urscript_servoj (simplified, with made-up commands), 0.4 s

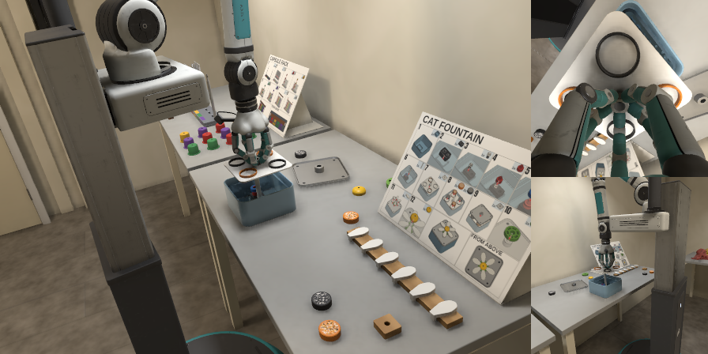R joints -13 42 144 3 -6 25, 319 61 178, 0 -1 -100, 96 -26 0, 19, tips 0 -17 145, 16 -5 145, 11 14 146, -10 14 146, -16 -6 146. Torso joints 930. Base. Camera -122 -983 686, 36 82 -45, 87 -46 -14
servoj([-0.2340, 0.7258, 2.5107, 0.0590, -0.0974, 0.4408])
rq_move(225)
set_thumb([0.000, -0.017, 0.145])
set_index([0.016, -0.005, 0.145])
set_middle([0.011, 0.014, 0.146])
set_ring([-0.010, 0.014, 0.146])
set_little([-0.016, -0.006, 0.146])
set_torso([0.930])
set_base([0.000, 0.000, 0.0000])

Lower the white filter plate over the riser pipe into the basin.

servoj([-0.3103, 0.7521, 2.4802, -0.0126, -0.0926, 0.5961])
rq_move(248)
set_thumb([0.000, -0.002, 0.137])
set_index([-0.003, -0.001, 0.133])
set_middle([-0.006, -0.004, 0.130])
set_ring([0.002, -0.004, 0.133])
set_little([0.006, 0.005, 0.131])
